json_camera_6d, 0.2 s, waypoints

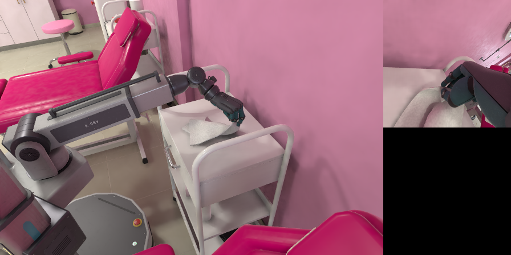R 172 -21 976, 29 81 50, 82 6 -57, 1, tips 17 42 120, 25 59 122, 6 57 123, -8 29 64, -17 31 56. Camera 1453, -7 -77 -63
{"arm": {"position": [0.172, -0.021, 0.976], "rotation": [0.493, -0.578, 0.650, 0.819, 0.055, -0.571], "gripper": 0.001, "thumb": [0.017, 0.042, 0.120], "index": [0.025, 0.059, 0.122], "middle": [0.006, 0.057, 0.123], "ring": [-0.008, 0.029, 0.064], "little": [-0.017, 0.031, 0.056]}}

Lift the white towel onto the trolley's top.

{"arm": {"position": [0.193, -0.003, 0.976], "rotation": [0.492, -0.585, 0.645, 0.812, 0.042, -0.582], "gripper": 0.000, "thumb": [0.017, 0.054, 0.115], "index": [0.022, 0.050, 0.119], "middle": [0.005, 0.048, 0.119], "ring": [-0.008, 0.029, 0.063], "little": [-0.017, 0.031, 0.057]}}
